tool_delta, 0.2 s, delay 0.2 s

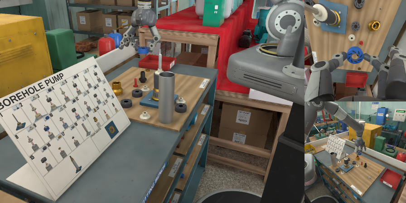R -43 315 1156, -5 100 2, -96 -5 28, 46, tips 0 -36 176, 30 100 174, 0 33 178, -30 95 176. Base. Camera 546, 0 47 88, 100 0 0

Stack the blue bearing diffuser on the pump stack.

R564439448502500500485t500510498i500496502m500486496r500499500 B500500500
